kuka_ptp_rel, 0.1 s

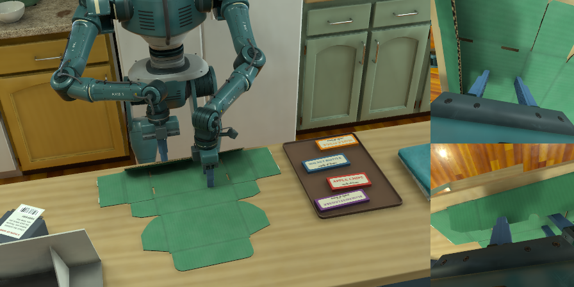R joints 61 23 -72 92 54 -90 61, 503 -74 922, 20 1 -98, -2 100 0, 0. L joints 65 4 -71 48 61 -85 -48, 571 50 875, 0 -1 -100, 100 2 0, 55. Torso joints 465. Base. Camera 1850 -115 1938, -80 12 -59, 18 98 -4

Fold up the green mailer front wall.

R: PTP_REL {A1 -0.05, A2 -0.83, A3 -0.30, A4 -3.03, A5 0.85, A6 1.07, A7 -1.65}
L: PTP_REL {A1 0.04, A2 -0.31, A3 0.01, A4 -0.76, A5 0.05, A6 0.18, A7 -0.39}
L: GRIP(55.1)
